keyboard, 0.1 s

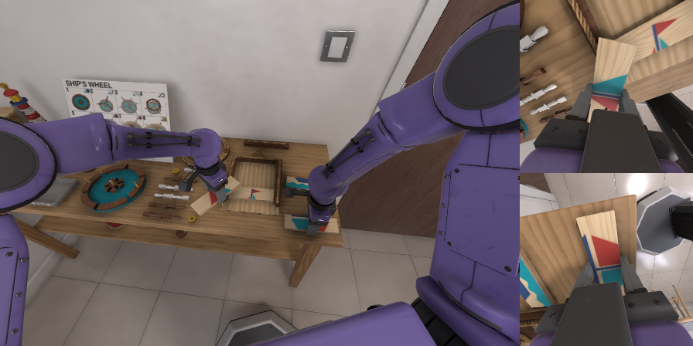R 164 579 298, 0 100 0, -9 0 -100, 49. L -144 531 380, 0 100 0, 72 0 -69, 49. Base. Camera 594, 0 75 66, 100 0 0

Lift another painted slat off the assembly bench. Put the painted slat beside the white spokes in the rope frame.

R> x10 L> d8 s4 e4 x10
